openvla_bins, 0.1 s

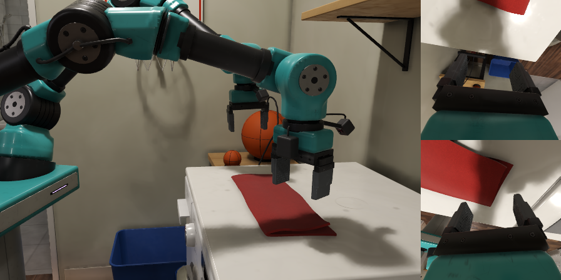R 162 78 648, 1 97 25, 59 19 -78, 80. L 107 -41 1023, 4 98 21, -99 7 -11, 84. Camera 1156, 1 -98 -21

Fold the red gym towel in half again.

127 132 129 130 148 137 218 125 125 138 128 127 129 227
